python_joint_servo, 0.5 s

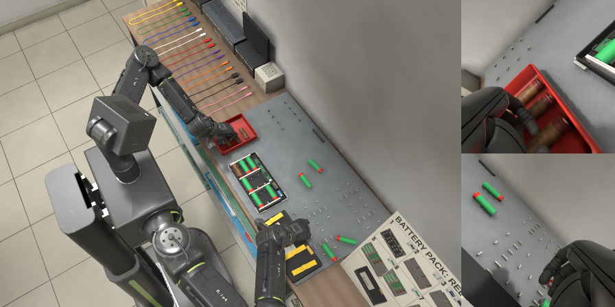R joints 83 81 -107 136 31 -53 70, 432 -266 102, 10 1 -99, 99 11 10, 16, tips 13 19 91, 14 59 91, 5 37 62, -9 34 56, -18 33 50. L joints 86 59 -125 129 20 -61 98, 426 209 21, 0 0 -100, -100 -1 0, 7, tips 15 -26 90, 15 -52 92, 5 -38 53, -8 -36 47, -18 -35 43. Torso joints 710. Base. Camera 103 -617 1370, 19 49 -85, 88 -47 -7
right.servo_j([1.457, 1.421, -1.863, 2.371, 0.533, -0.919, 1.227])
right.gripper.move(0.016)
right.move_thumb(0.013, 0.019, 0.091)
right.move_index(0.014, 0.059, 0.091)
right.move_middle(0.005, 0.037, 0.062)
right.move_ring(-0.009, 0.034, 0.056)
right.move_little(-0.018, 0.033, 0.050)
left.servo_j([1.508, 1.037, -2.178, 2.255, 0.352, -1.072, 1.714])
left.gripper.move(0.007)
left.move_thumb(0.015, -0.026, 0.090)
left.move_index(0.015, -0.052, 0.092)
left.move_middle(0.005, -0.038, 0.053)
left.move_ring(-0.008, -0.036, 0.047)
left.move_little(-0.018, -0.035, 0.043)
torso.move(0.710)
base.move(0.000, 0.000, 0.000)

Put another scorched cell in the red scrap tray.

right.servo_j([1.458, 1.420, -1.862, 2.370, 0.537, -0.920, 1.225])
right.gripper.move(0.018)
right.move_thumb(0.014, 0.017, 0.094)
right.move_index(0.013, 0.062, 0.096)
right.move_middle(0.006, 0.037, 0.062)
left.servo_j([1.484, 1.035, -2.163, 2.245, 0.341, -1.070, 1.714])
left.gripper.move(0.000)
left.move_thumb(0.016, -0.032, 0.087)
left.move_index(0.016, -0.047, 0.089)
left.move_ring(-0.009, -0.036, 0.046)
